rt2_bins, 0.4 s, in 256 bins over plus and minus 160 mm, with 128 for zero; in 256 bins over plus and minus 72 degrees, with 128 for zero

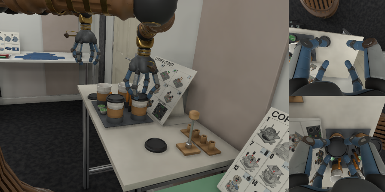R 618 -111 138, 0 0 -100, -70 71 0, 70, tips 0 -43 178, 46 0 179, 1 46 179, -46 1 179. L 440 319 208, 0 -1 -100, -79 62 -1, 92, tips 0 56 179, 56 0 179, 0 -56 179, -56 0 179. Base. Camera 222 -972 453, 41 85 -33, 91 -41 9

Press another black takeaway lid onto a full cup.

0 128 128 123 128 128 128 183 128 128 128 128 128 128 128 128 128 128 128 128 128 128 128 128 128 128 135 128 128 128 128 128 128 128 128 128 128 128 128 128 128 128
